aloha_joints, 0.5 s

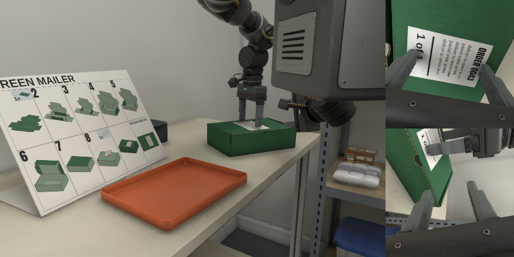R joints 80 4 -127 119 -10 -107 -138, 502 -7 138, 96 13 -26, 25 7 97, 50. L joints 94 -5 -123 52 -64 22 79, 639 67 92, 3 1 -100, 96 30 3, 90. Torso joints 804. Base. Camera -357 344 308, 97 -8 -23, -8 -100 -1
[1.646, -0.086, -2.154, 0.911, -1.122, 0.383, 1.370, 0.82, 1.391, 0.066, -2.219, 2.073, -0.173, -1.874, -2.404, 0.45, 0.804, 0.000, 0.000, 0.000]

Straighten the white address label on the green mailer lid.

[1.823, -0.069, -2.134, 0.996, -1.197, 0.494, 1.394, 0.82, 1.392, 0.069, -2.216, 2.075, -0.173, -1.873, -2.408, 0.45, 0.803, 0.000, 0.000, 0.000]
